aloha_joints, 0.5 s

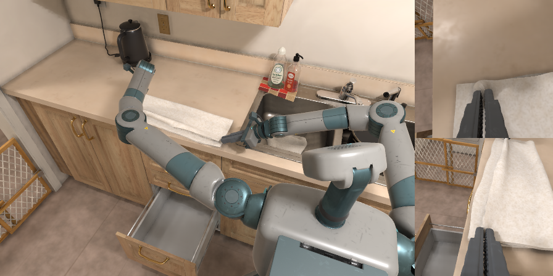R joints 103 -10 -107 95 -110 19 37, 449 402 946, 0 82 -58, 100 0 0, 3. L joints 117 76 -119 61 68 -82 74, 507 914 947, 0 50 -87, 100 0 0, 5. Torso joints 605. Camera -374 130 1834, 65 28 -71, 38 -93 -2
[2.049, 1.334, -2.075, 1.058, 1.178, -1.433, 1.295, 0.04, 1.795, -0.180, -1.859, 1.660, -1.923, 0.328, 0.642, 0.02, 0.605]

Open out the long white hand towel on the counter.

[2.040, 1.345, -2.075, 1.071, 1.172, -1.432, 1.307, 0.00, 1.757, -0.181, -1.832, 1.685, -2.002, 0.376, 0.694, 0.04, 0.605]
